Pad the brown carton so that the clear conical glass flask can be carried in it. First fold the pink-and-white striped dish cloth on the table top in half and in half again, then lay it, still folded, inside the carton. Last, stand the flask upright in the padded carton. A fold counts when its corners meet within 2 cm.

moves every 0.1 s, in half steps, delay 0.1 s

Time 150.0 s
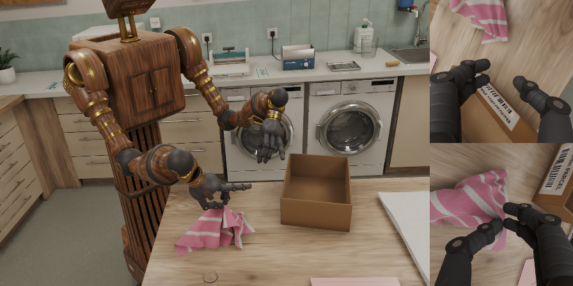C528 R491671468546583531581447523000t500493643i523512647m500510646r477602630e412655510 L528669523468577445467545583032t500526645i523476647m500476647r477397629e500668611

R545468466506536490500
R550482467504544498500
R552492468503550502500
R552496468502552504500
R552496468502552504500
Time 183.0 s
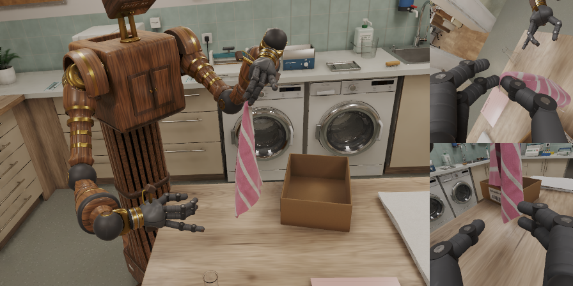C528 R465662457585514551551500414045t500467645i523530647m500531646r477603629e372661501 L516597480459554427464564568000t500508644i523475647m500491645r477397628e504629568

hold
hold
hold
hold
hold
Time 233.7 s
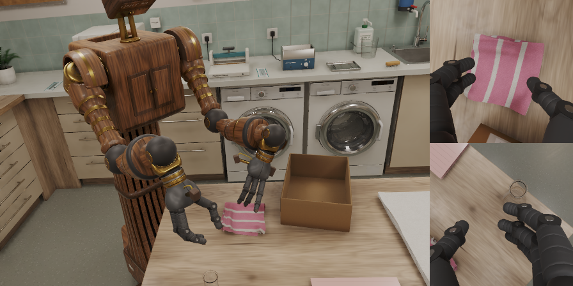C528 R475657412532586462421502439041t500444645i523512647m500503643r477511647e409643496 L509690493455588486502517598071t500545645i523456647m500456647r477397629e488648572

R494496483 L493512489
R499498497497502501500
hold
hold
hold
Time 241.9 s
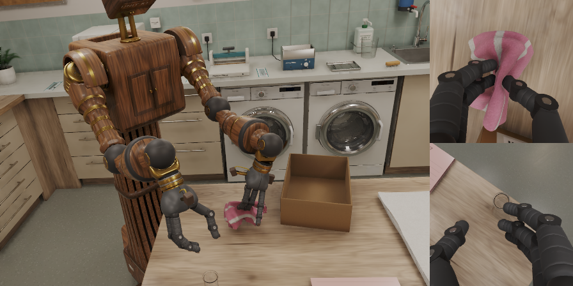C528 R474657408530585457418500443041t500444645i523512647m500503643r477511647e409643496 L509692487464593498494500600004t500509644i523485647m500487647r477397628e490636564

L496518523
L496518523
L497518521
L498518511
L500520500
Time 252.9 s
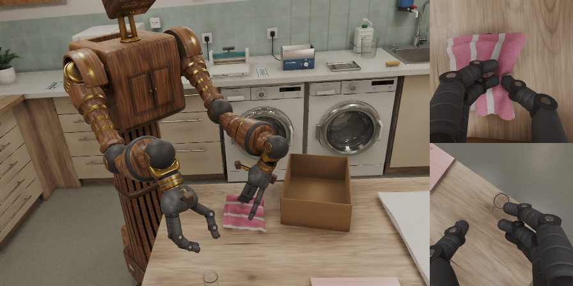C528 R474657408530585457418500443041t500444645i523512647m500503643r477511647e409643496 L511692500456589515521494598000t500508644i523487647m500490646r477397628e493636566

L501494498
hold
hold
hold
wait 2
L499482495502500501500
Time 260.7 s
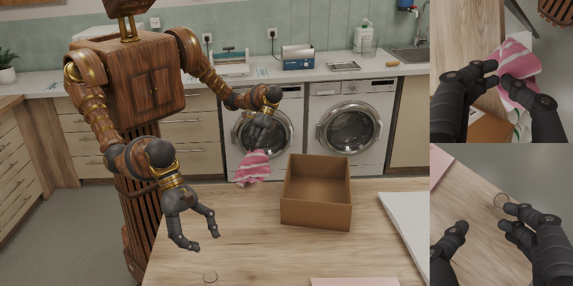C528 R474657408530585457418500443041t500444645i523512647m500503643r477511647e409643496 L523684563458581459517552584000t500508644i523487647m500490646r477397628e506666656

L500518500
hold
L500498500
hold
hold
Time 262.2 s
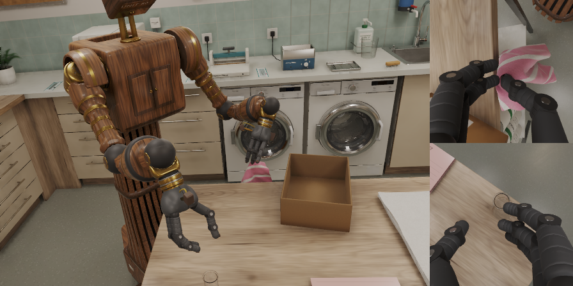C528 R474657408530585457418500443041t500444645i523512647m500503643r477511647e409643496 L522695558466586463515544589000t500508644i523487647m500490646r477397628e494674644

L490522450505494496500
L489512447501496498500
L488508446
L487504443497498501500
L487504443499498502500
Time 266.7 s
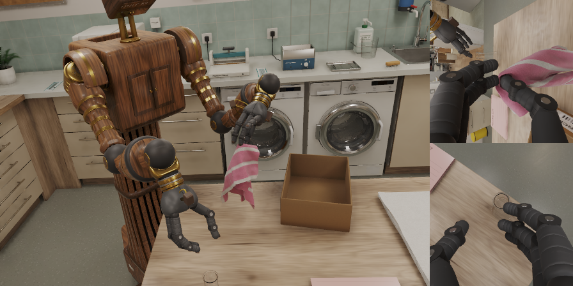C528 R474657408530585457418500443041t500444645i523512647m500503643r477511647e409643496 L509634497453555431509580559000t500508644i523487647m500491646r477397628e494657585

L499448497495500501500
L499460497495500501500
L500480500
L499492502
hold
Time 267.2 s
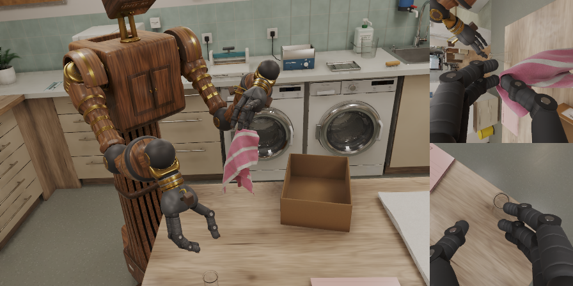C528 R474657408530585457418500443041t500444645i523512647m500503643r477511647e409643496 L509623496453552429508583555000t500508644i523487647m500491646r477397628e497654583

hold
hold
L500500500
hold
hold
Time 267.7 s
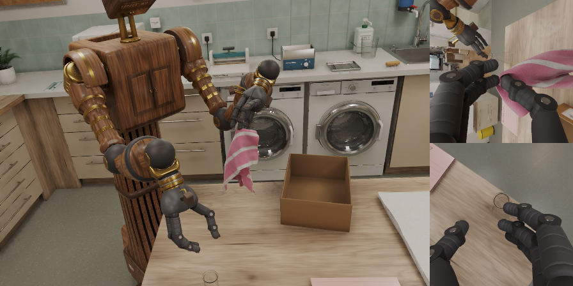C528 R474657408530585457418500443041t500444645i523512647m500503643r477511647e409643496 L509623496453552429508583555000t500508644i523487647m500491646r477397628e497654583

hold
hold
hold
Rt500499500i500501500m500502500r500502500
Rt500495501i500514504m500515506r500514504
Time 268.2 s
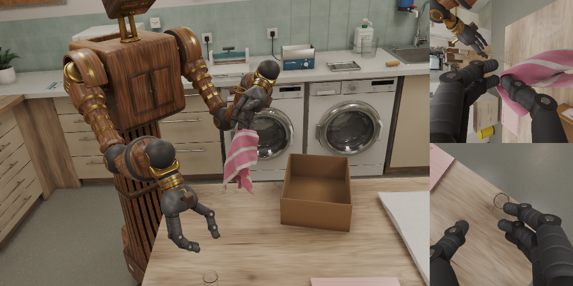C528 R474657408530585457418500443041t500444645i523512647m500503643r477511647e409643496 L509623496453552429508583555000t500508644i523487647m500491646r477397628e497654583

Rt500490502i500535506m500537509r500535506
Rt500486501i500543503m500552507r500545504
Rt500487500i500541498m500548500r500548496
Ri500534494m500537495r500533494
Rt500493499m500524494
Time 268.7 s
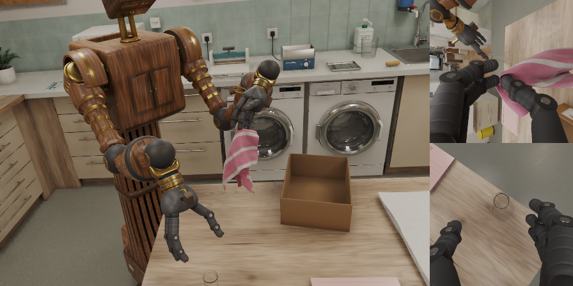C528 R474657408530585457418500443108t500430646i523558651m500556652r477562651e409643496 L509623496453552429508583555000t500508644i523487647m500491646r477397628e497654583

Rt500496499
Rm500506498
Rt500500499i500500499m500500499r500499499
R496498507500494496500t500509499i500491499m500491499r500491499
R494498515499486490500t500511500i500489500m500489500r500489500
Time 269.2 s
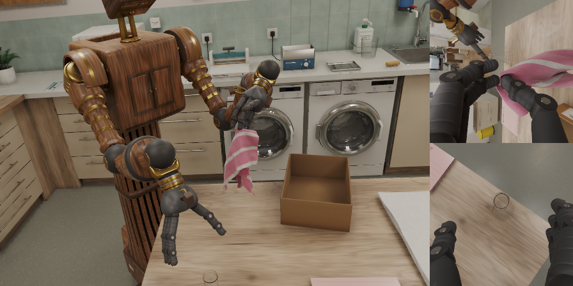C528 R474656409531585457418500442126t500426645i523573647m500572647r477572647e408644496 L509623496453552429508583555000t500508644i523487647m500491646r477397628e497654583

R487500525497478485500t500511500i500489500m500489500r500489500
R482500534499470478500t500508500i500489500m500489500r500489500
R480498542499462474500t500507500i500489500m500489500r500490500
R480498546498458471500t500506500i500489500m500489500r500490500
R480500546497456470500t500506500i500489500m500489500r500490500
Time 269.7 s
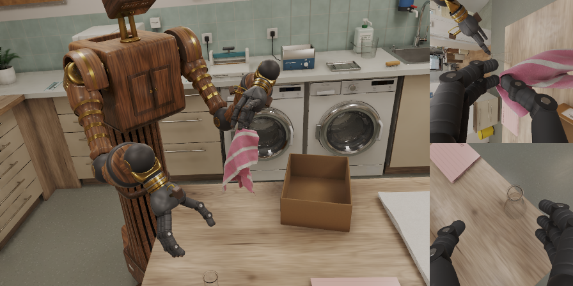C528 R471656418556576467438512422096t500440646i523554647m500554647r477554647e390654497 L509623496453552429508583555000t500508644i523487647m500491646r477397628e497654583

R480500546497454470500t500507500i500489500m500489500r500489500
R481500547498454468500t500508500i500489500m500489500r500489500
R482500550498456468500t500509499i500495500m500495500r500496500
R486506555498456468500t500509499i500495500m500495500r500496500
R492512560499454469500t500510500r500496500
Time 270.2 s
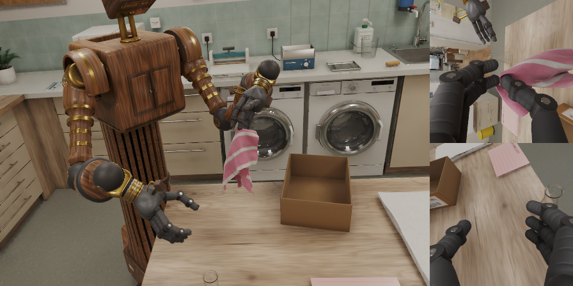C528 R467656430582557492476521405074t500449646i523541647m500541647r477542647e371658497 L509623496453552429508583555000t500508644i523487647m500491646r477397628e497654583

R497520568498456471500t500499500i500499500m500499500r500499500
R503526574497456470500t500508499i500494499m500494499r500494499
R505530577498456468500t500504500i500499500m500499500r500499500
R505532577498456468500r500499500
R507532578497456470500t500503500r500501500
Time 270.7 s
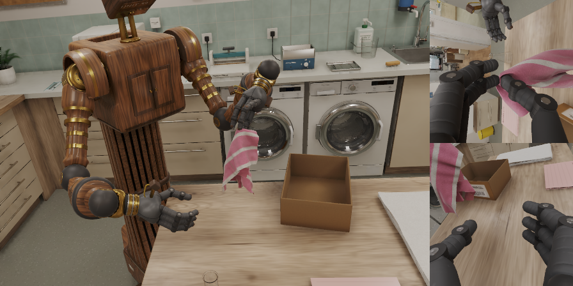C528 R467663453590530532528517405061t500458645i523537647m500536647r477537647e367663504 L509623496453552429508583555000t500508644i523487647m500491646r477397628e497654583

R509530580498456471500
R510530578497458473500
R515530576497462477500
R527528569499472483500
R537526559499484490500
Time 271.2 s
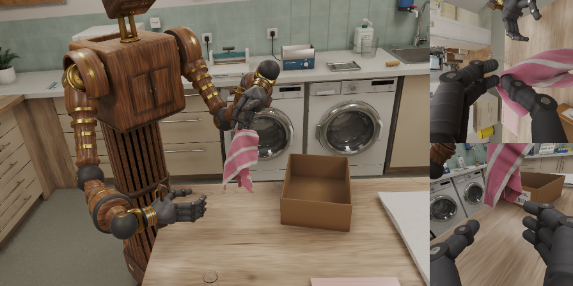C528 R469670473578510562562504421060t500460645i523538647m500537647r477538647e376667509 L509623496453552429508583555000t500508644i523487647m500491646r477397628e497654583

R537522547498492496500
R531516534
R518510517
R506502506
hold
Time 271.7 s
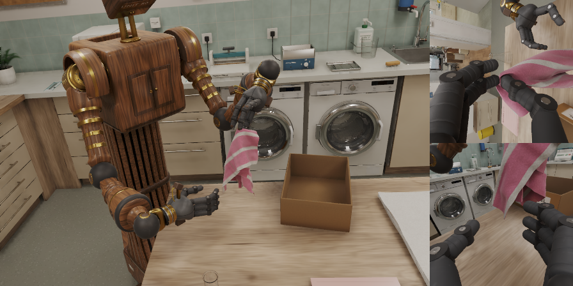C528 R478676485573507568568500427060t500460645i523538647m500537647r477538647e385669515 L509623496453552429508583555000t500508644i523487647m500491646r477397628e497654583

hold
hold
hold
hold
hold
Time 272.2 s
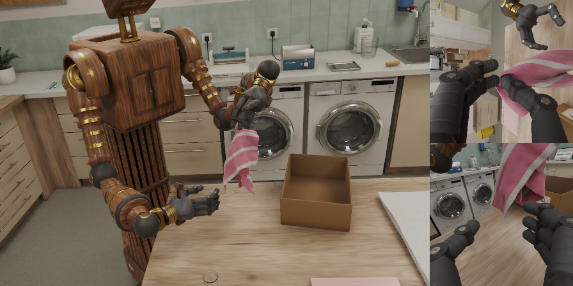C528 R478675485573507568568500427060t500460645i523538647m500537647r477538647e385669515 L509623496453552429508583555000t500508644i523487647m500491646r477397628e497654583

hold
hold
R506500501499498495500t500503500i500496500m500496500r500497500 L493492508496506500500
R512500503499496490500t500505500i500495500m500495500r500495500 L489486514492514502500
R520498505497496485500t500505500i500495500m500495500r500495500 L486480520489522503500
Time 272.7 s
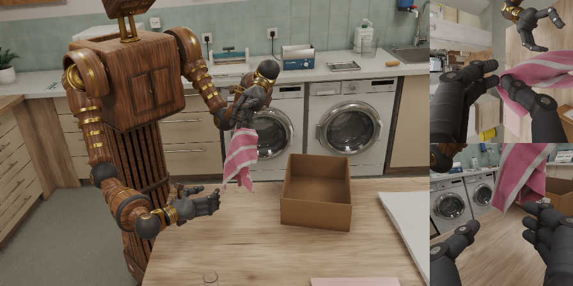C528 R479676485573506568569498427057t500461645i523536647m500536647r477537647e385669515 L508622497451550429510584553000t500508644i523487647m500491646r477397628e497654583

R525498505495494481500t500505500i500495500m500495500r500495500 L484476523485526503500
R526498506494492478500t500501500i500499500m500499500r500499500 L481476524484528504500
R528498507495494476500t500509498i500495499m500495499r500496499 L480476523484528504500
R529498506495494476500t500503500i500499500m500499500r500498500 L481476524485526503500
R529498506494492478500t500508498i500495499m500495499r500496499 L482478522486526504500
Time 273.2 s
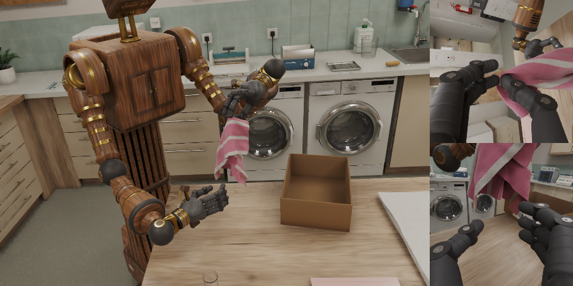C528 R487675486568493573571479432043t500469644i523530646m500530646r477531646e397664512 L502615504431538439520592535000t500508644i523487647m500491646r477397628e503653586

R526500504495494481500t500499500i500501500m500501500r500499500 L486482515489520503500
R521500503496496484500i500501500m500501500 L491488511492514502500
R514498504497496489500t500497501 L494492506
R510498503497498494500r500501500
R505498503498498496500
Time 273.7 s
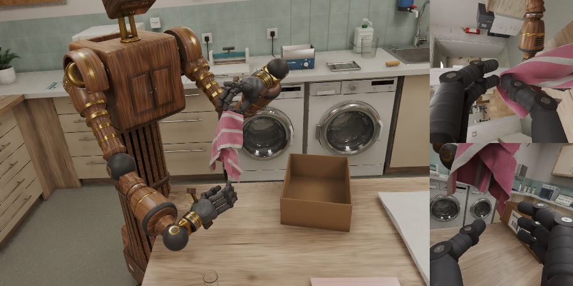C528 R492675487563486576570467436044t500468644i523530646m500530646r477530646e405658508 L500612507424533444522594527000t500508644i523487647m500491646r477397628e504652586

L499500502
R500498500500500500500
hold
hold
hold
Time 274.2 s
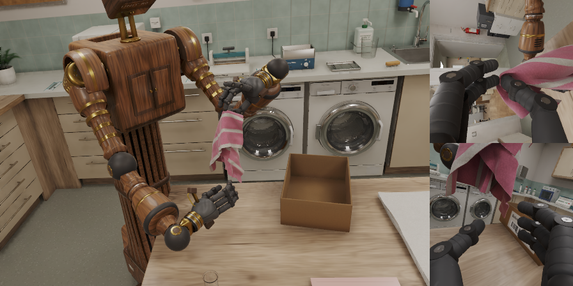C528 R492675488563486577570466437045t500468645i523530646m500530646r477531646e406657508 L500612507424533445522594527000t500508644i523487647m500491646r477397628e504652586

hold
hold
hold
hold
hold
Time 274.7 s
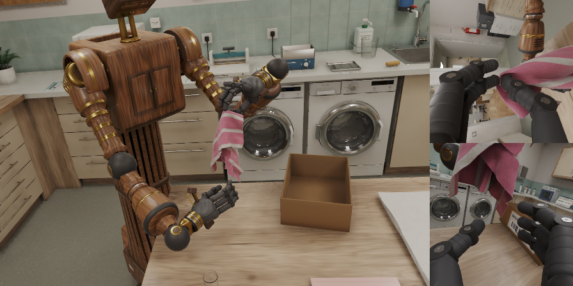C528 R492675487563486577570466437045t500468645i523530646m500530646r477531646e406657508 L500612507424533444522594527000t500508644i523487647m500491646r477397628e504652586

R511498513t500505500i500496500m500496500r500496500
R522498529
R528498535t500501500i500499500m500499500r500500501
R526496534t500508498i500496499m500496499r500496499
R526496534t500501500i500499500m500499500r500498500
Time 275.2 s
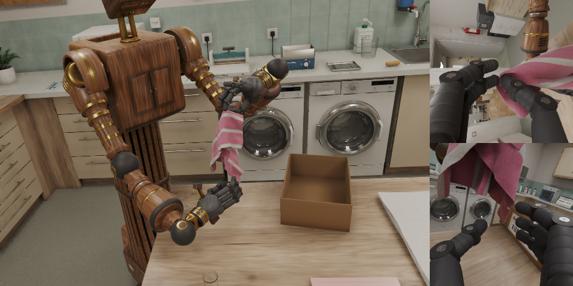C528 R497674493563486577570466437039t500471645i523528646m500527646r477528647e407659511 L500612507424533444522594527000t500508644i523487647m500491646r477397628e504652586

R526498534t500507498i500497499m500497499r500496499
R524498530t500499501i500501501m500501501r500501501
R520498526t500498501i500500501m500500501r500500501
R511496516
hold
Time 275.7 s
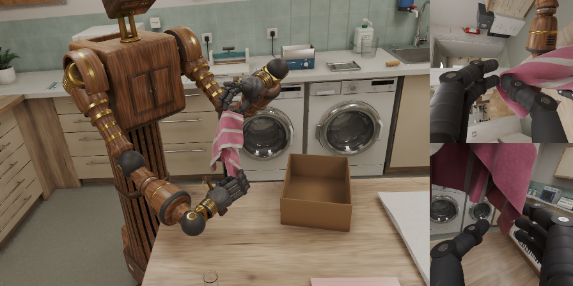C528 R504674502563486577570466437035t500474645i523526647m500526647r477526647e410661517 L500612507424533444522594527000t500508644i523487647m500491646r477397628e504652586

R500500500
hold
hold
Rt500505500i500494500m500494500r500494500
hold
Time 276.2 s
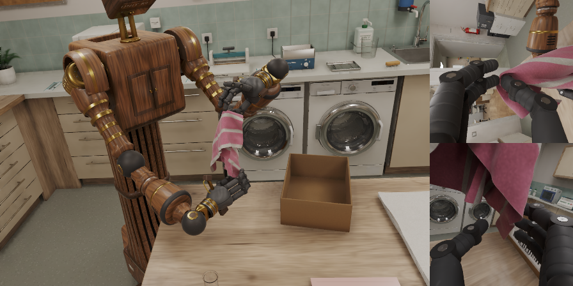C528 R504674502563486577570466437034t500473645i523525647m500525647r477525647e411661518 L500612507424533444522594527000t500508644i523487647m500491646r477397628e504652586

Rt500505500i500494500m500494500r500494500
Rt500505500i500494500m500494500r500494500
Rt500505500i500494500m500494500r500494500
Rt500505500i500494500m500494500r500494500
Rt500505500i500494500m500494500r500494500
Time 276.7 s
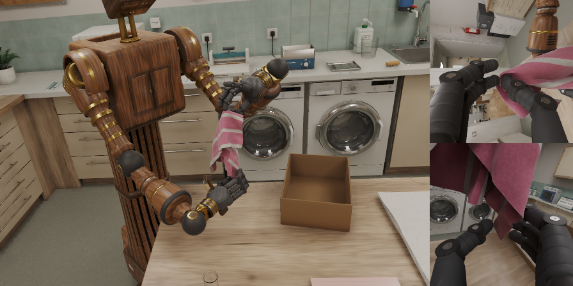C528 R504674502563486577570466437017t500480645i523516647m500516647r477516647e411661518 L500612507424533444522594527000t500508644i523487647m500491646r477397628e504652586

Rt500505500i500494500m500494500r500494500
Rt500505500i500494499m500494499r500494499
Rt500505500i500494499m500494499r500494499
Rt500505500i500494500m500494500r500494500
Rt500505500i500495500m500495500r500495500
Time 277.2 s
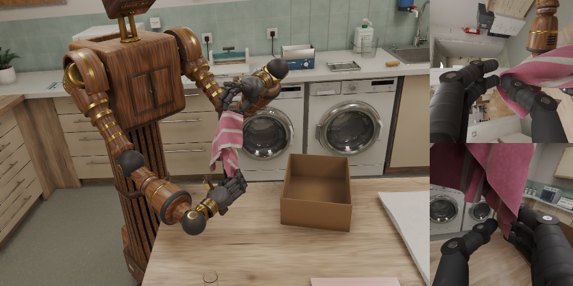C528 R504674502563486577570466437004t500486645i523508646m500508646r477508646e411661518 L500612507424533444522594527000t500508644i523487647m500491646r477397628e504652586

Rt500505500i500495500m500495500r500495500
Rt500505500i500494500m500494500r500494500
Rt500506500
Rt500507499
Rt500508497i500497499m500493497r500497499
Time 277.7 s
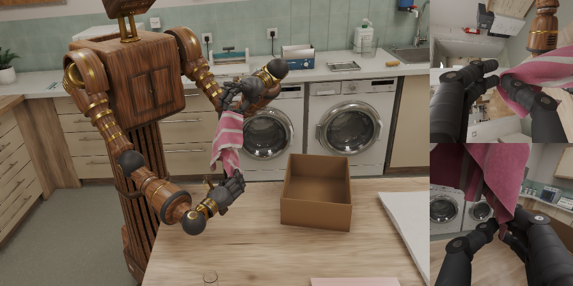C528 R504674502563486577570466437000t500489647i523501647m500506649r477501647e411661518 L500612507424533444522594527000t500508644i523487647m500491646r477397628e504652586

Rt500513494i500495497m500489495r500495497
Rt500517491i500493496m500487494r500493496
Ri500494497r500495497
Rt500516492r500497499
hold
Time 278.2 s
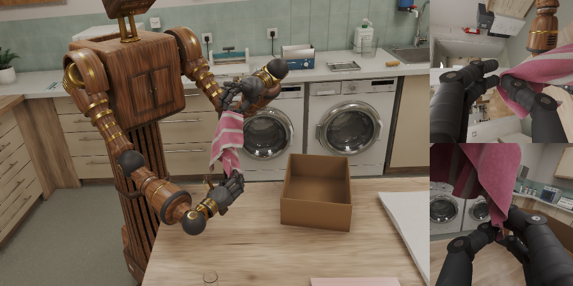C528 R504674502563486577570466437000t500492645i523495644m500508649r477494643e411661518 L500612507424533444522594527000t500508644i523487647m500491646r477397628e504652586

Ri500499500
hold
hold
hold
hold
